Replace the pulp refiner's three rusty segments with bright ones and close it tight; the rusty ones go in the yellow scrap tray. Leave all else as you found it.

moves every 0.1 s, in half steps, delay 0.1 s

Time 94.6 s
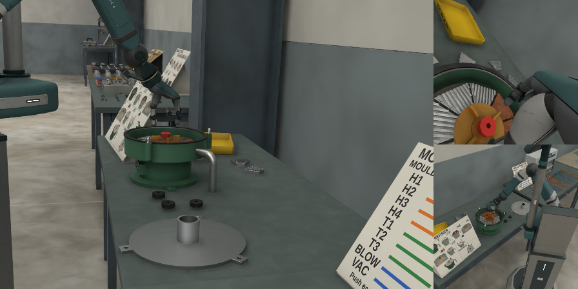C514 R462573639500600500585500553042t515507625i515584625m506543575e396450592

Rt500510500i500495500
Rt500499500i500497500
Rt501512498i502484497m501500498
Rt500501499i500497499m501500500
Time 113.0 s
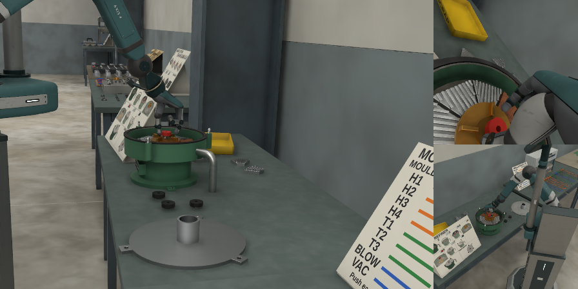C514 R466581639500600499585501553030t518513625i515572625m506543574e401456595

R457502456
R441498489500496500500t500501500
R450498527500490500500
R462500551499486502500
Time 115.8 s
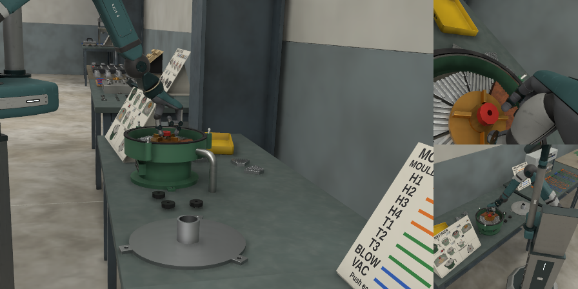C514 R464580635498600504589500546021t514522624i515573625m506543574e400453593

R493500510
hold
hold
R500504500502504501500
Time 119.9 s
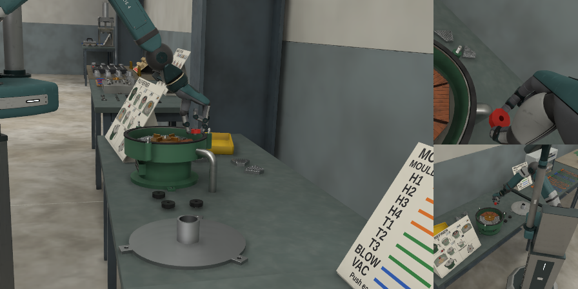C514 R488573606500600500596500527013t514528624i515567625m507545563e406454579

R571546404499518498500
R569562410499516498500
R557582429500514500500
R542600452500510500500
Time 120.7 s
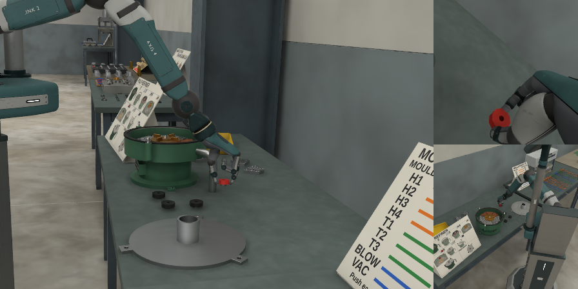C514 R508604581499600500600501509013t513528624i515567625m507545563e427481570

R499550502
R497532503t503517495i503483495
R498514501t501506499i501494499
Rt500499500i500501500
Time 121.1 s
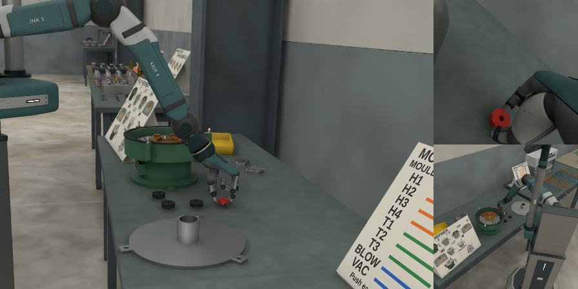C514 R509616581499600500600501509013t514528624i515567625m507545563e430491570

Rt500497500i500503500
R500500500t500495500i500505500
Rt500489500i500510500m500499505
Rt501491500i500507500m500499506
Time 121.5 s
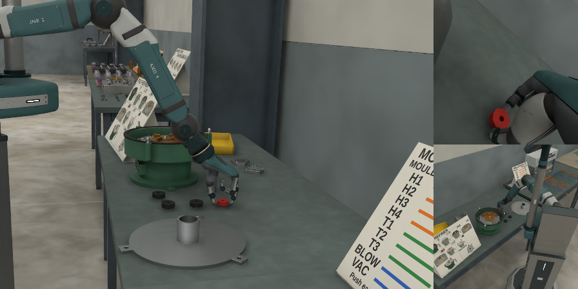C514 R508617581499600500600501509018t514525624i515570625m507545563e430491570

Rt501495500m500500506
Rm500500506
Rm500499505
hold
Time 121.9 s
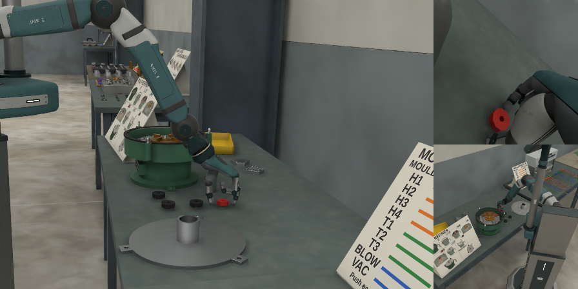C514 R508617581499600500600501509029t515517624i515577625m507544570e430491570

hold
R500484500
R501464502
R501434502
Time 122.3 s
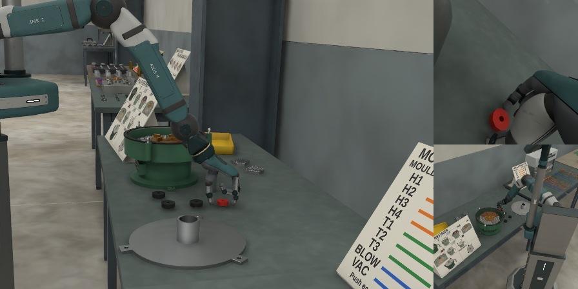C514 R508616581499600500600501509029t515517624i515577625m507543574e430490570

R497410503t500498500i500501500
R490390514500498500500
R477382529500496500500t500495500i500505500
R461390547502494501500
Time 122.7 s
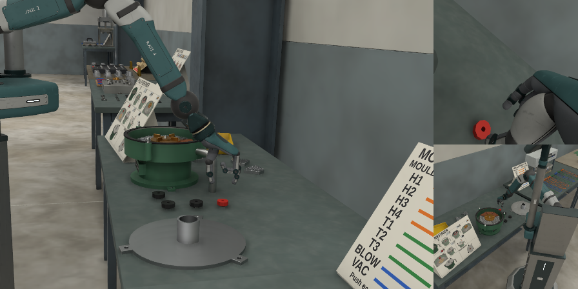C514 R508598582500600500599500510030t515516624i515578625m507543574e425477570

R446406561502490501500t500495500i500505500
R433426576502488501500t500494500i500506500
R424442586503486503500
R420458591503486503500t500491500i500508500
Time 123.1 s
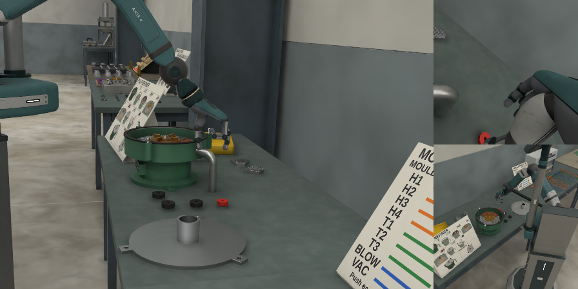C514 R498578594501600501599499516039t515510624i515584625m507543574e413459574

R422470592503484503500t500495500i500504500
R425478597504482501500t501490500i501509500
R425482603504482501500t500494500i500505500
R422480608503480503500t500490499i500510499
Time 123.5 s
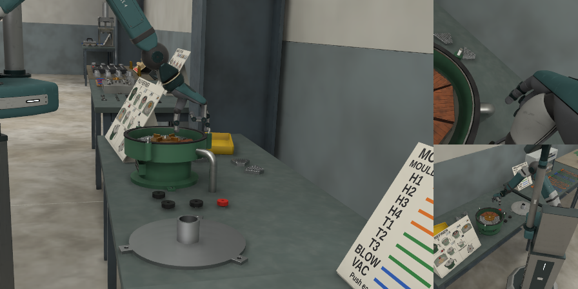C514 R482571612500600504596500527051t515502624i515592626m507543574e403451581

R420480606503480503500t500495500i500505500
R426502593503482503500t500492499i500508499
R439530571504486501500
R461546545
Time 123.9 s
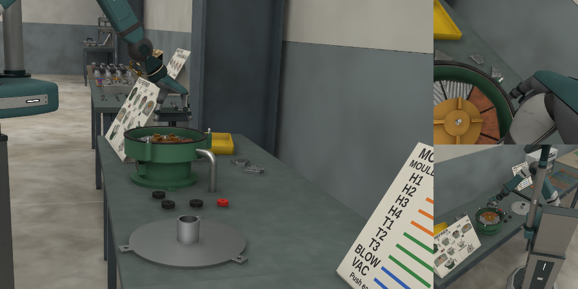C514 R467568631498600506592500540066t515492624i515602625m507543574e395447587

R484540525502496501500
R495524509
hold
hold
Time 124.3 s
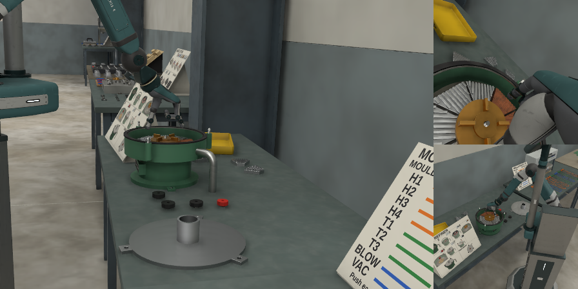C514 R462576637497600506590500544070t515488623i515603625m507543574e397451592

R499500502
hold
hold
hold
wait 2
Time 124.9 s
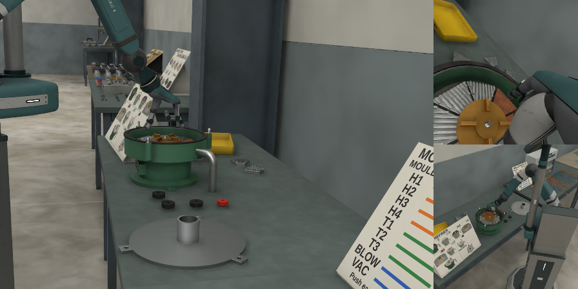C514 R462576637497600507590500544070t515488623i515603625m507543574e397451592

hold
hold
R501500498
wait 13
R498500501500498500500
R494502500495492496500
R489504501490482493500
R484508499482468484500
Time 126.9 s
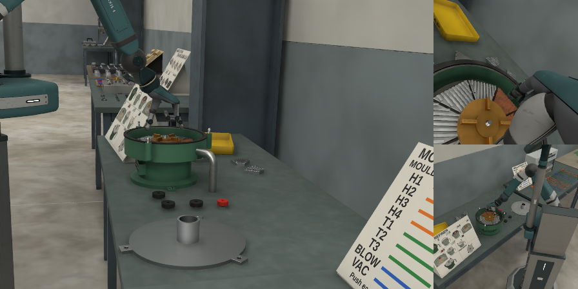C514 R461577637498600504588499547070t515488623i515603625m507543574e397451592

R478510498477456479500
R473512494472450475500
R470514495472448475500
R474520496475454478500
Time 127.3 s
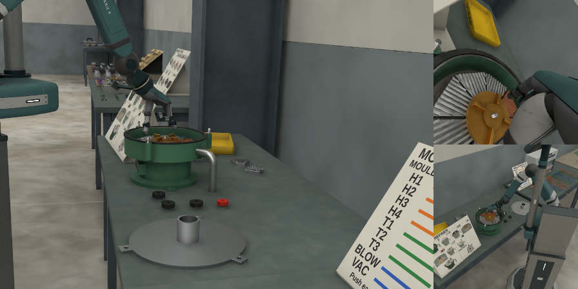C514 R457579636515598489569498573070t515488623i515603625m507543574e396451594

R482524497480466484500
R494522498491488495500
R500520500504508507500
R508514500516530517500
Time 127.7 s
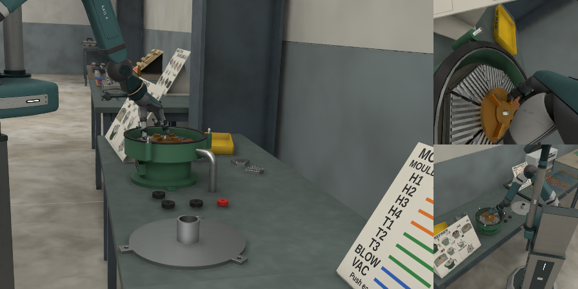C514 R455583635526595483554501584070t515488623i515603625m507543574e397452596

R514506502522544525500
R515500498524548526500i500503499
R514500494523544521500
R510494495i499504499
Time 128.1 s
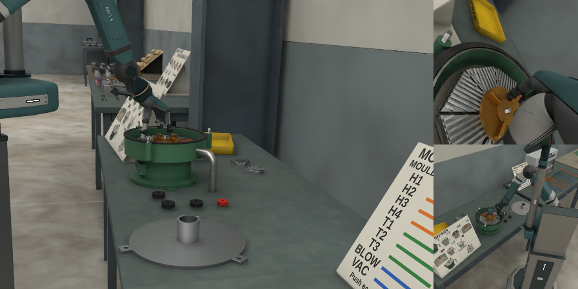C514 R456584636506600492576500565070t515488623i517603625m507543574e399454596

R507488498502506501500i498503499
R512478502504508501500i498503499
R521474506512520508500i497502499
R527480508514526508500
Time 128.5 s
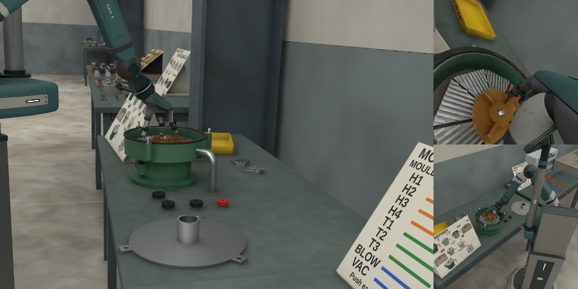C514 R458581636502600498582500557072t515488623i515607623m507543574e399453595

R523490507512522508500i500499500
R513498506507514504500
hold
Ri501500500
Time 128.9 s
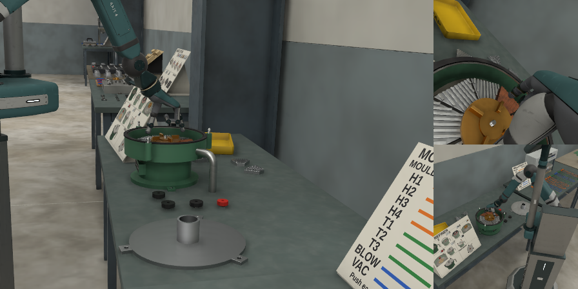C514 R462580638497600505589500545071t515488623i515605623m507543574e399453594

hold
R499500498500500500500
R498500499498496499500
R498502499495492496500
R496510501495490496500
R496522501496494499500
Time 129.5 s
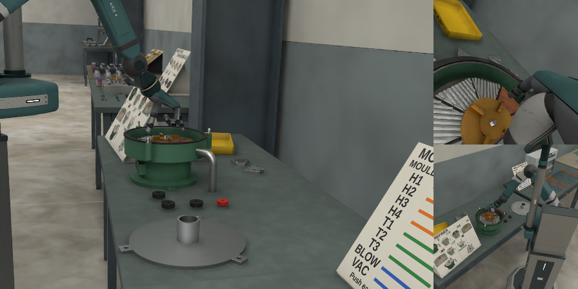C514 R462580638498600504588500548071t515488623i516605623m507543574e399453594

R498526501498496499500
R500524500
R500514500
R498506499
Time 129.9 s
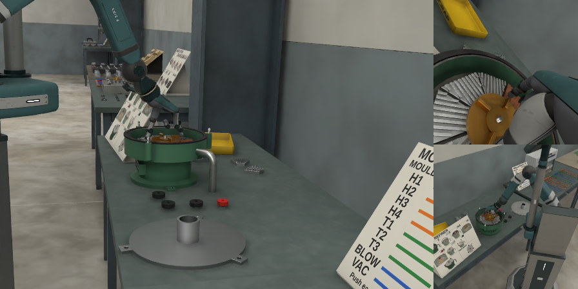C514 R461584638499600502586500551071t515488623i516605623m507543574e401456596

hold
R501500498
hold
hold
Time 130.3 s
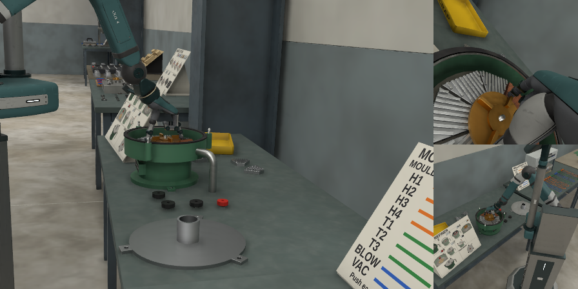C514 R461585638499600502586500551071t515488623i516605623m507543574e402456596

hold
hold
hold
R501498498
R501498498500500500500
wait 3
R500500500
Rt501505501i500490502
Rt501506502i500489503
Rt500519504i500474503m500500499
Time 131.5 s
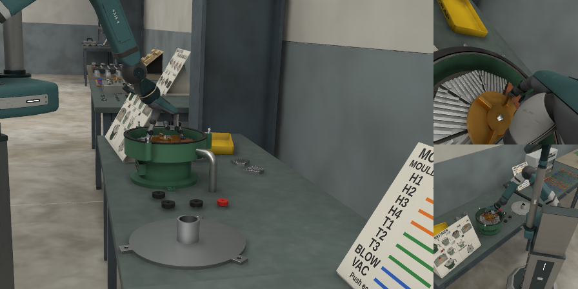C514 R462585638499600502586500551069t515490624i516603624m507543574e402456596

Rt501535503i502460500m500500497
Rt502550498i504447493
Rt502549498m500500497
Ri503448493m500500497
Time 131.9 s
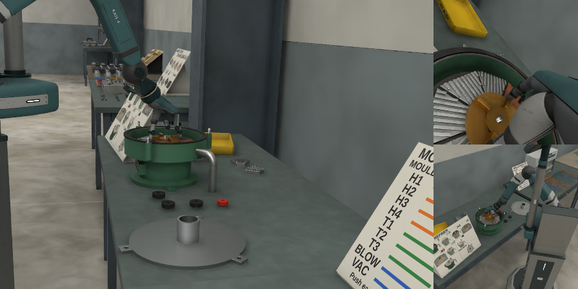C514 R462585638499600502586500551060t515496625i516597625m507543571e402456596

Rm500500497
Rm500500497
hold
Rm500500497
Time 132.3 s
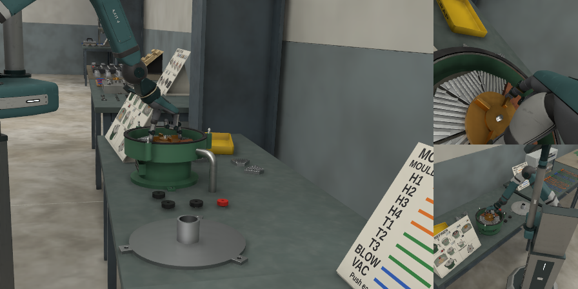C514 R462585638499600502586500551059t516497626i518598625m507543567e402456596

hold
R498496499
R498490499t502546498m500501498
R498482499
R500472500
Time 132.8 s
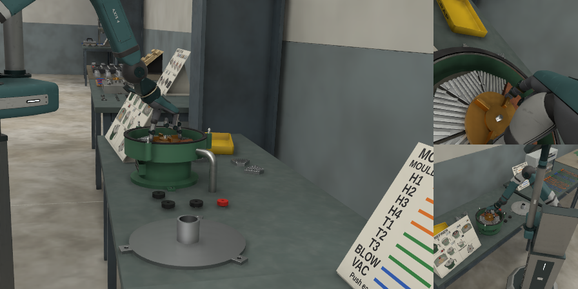C514 R462585638499600501586500551059t515497626i518598625m507544564e401456595

R500468500
R500470500t504546498m500501499
R500480500
R500488500
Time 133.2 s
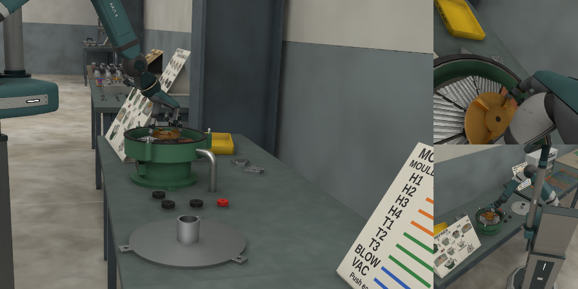C514 R462580638499600502586500551059t515497626i518598625m507545563e399453594

hold
hold
R500488500
R507478498500502500500
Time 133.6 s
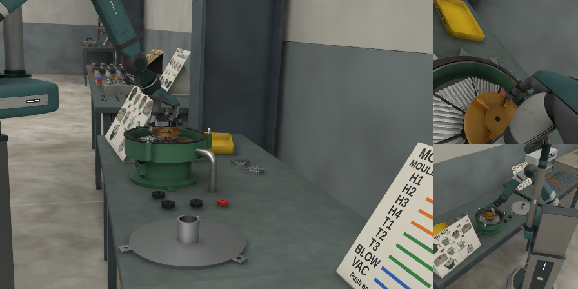C514 R462578638499600502586500551060t517497626i518598625m507545562e398452593

R526472489500504500500
R550474480500508500500
R571480471500512500500
R586488463500514500500
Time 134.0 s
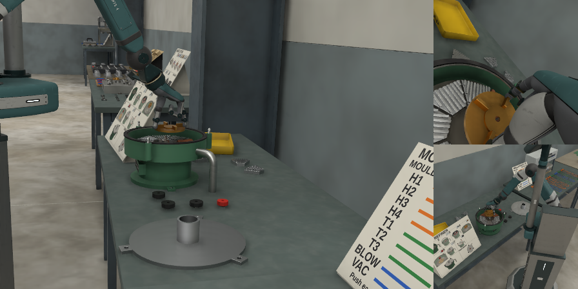C514 R467574636499600501588500548060t517497626i518598625m507545562e398451591

R594494459500514500500
R594494457500514500500
R594494459500514500500t504546498i501448493
R593492461500512500500
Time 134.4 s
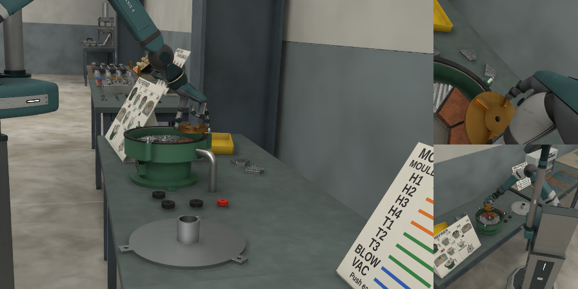C514 R486573629498600501592501539060t517497626i518598625m507545562e406456588

R598492460500512500500
R598492458501512498500
R596498458501512498500t500546498
R592506457501510498500
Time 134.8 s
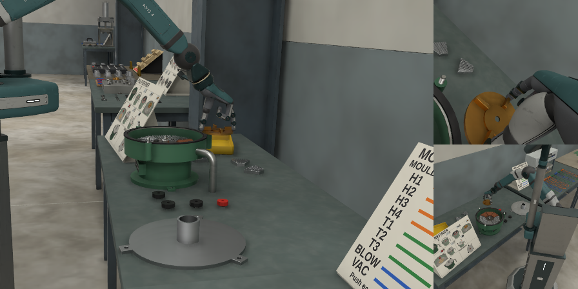C514 R506572621497600501595502530060t520497626i516597625m507545562e414465585

R587522459500510500500
R582540464500508500500t499545498i503449493
R566564470501506498500
R547582476501504498500
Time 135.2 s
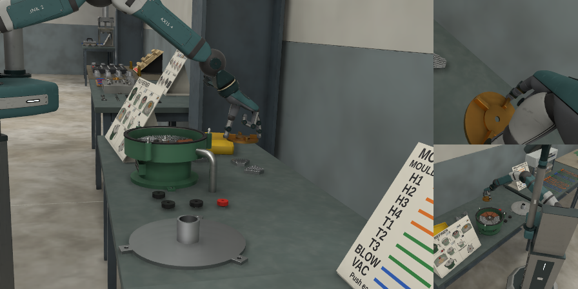C514 R524577613497600501597503523060t519497626i516597625m507545562e424480582

R525592487
R510594495t499545499i503451494
R500596500501500496500
R498592499t498543499i503452494
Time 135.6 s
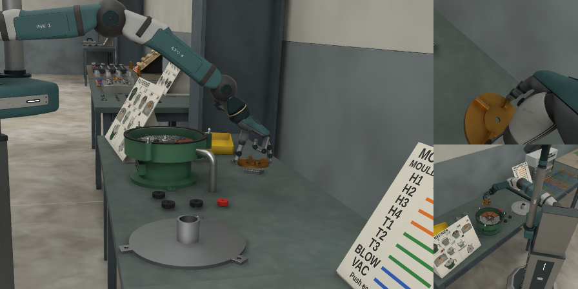C514 R531596610497600501598503521060t518496625i515596625m507545562e430499582

R498578499
R501556502
R501536504t498544499i506453495
R499524504t498533501i505464499
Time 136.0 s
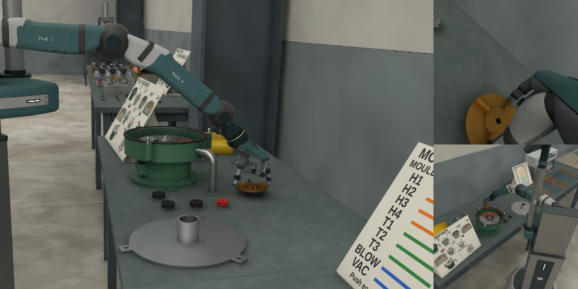C514 R531612610498600501598502521060t517495625i512596625m507545562e431513582

R499512502500500500500t499511502i501488502
R500502500t501499500i498501500
Rt502498500i498503500
hold
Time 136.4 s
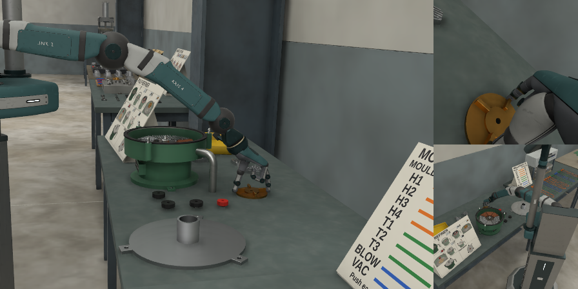C514 R531616610498600501598502521063t516494625i513597625m507545562e431517582

hold
Ri500499500
hold
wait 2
R499484498
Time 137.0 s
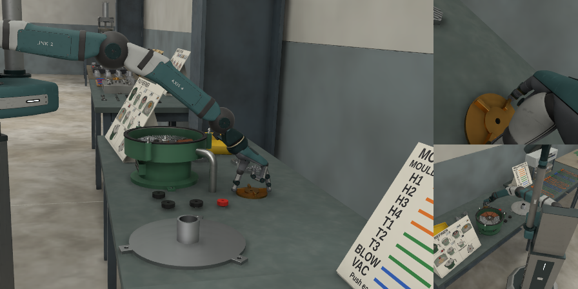C514 R531616610498600501598502521065t518492625i512599625m507545562e431517582

R499464498
R496432499t500502500
R491408502t499502500i501501500m500499504
R483386509502500501500t498501500i502502500m500498507
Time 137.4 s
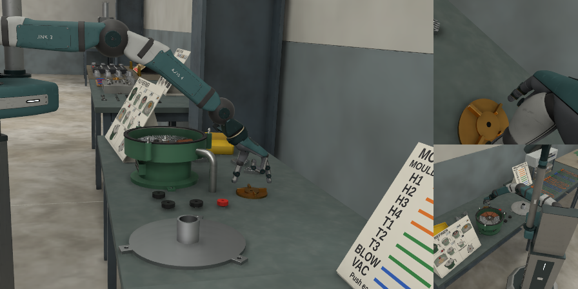C514 R531606610498600501598502521063t518494625i512599625m507545562e431509582

R471378519t498500500i503499501m499498511
R453388532504500501500t498504501i502494502m500499507
R437406542506500502500t499504500i501495501m500500505
R417430554508498502500t500508501i501492501m500501501
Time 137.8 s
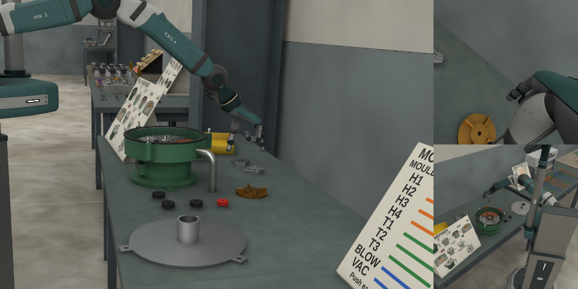C514 R523583615499600504598501521059t515496625i515597626m506543573e426486583

R400448562510498503500t500521502i501480502m500500498
R393462566510498503500t500501499i500500499m500500501
R392470568510496503500t500501498i500505498m500500501
R391472570510496503500t500492499i500508499
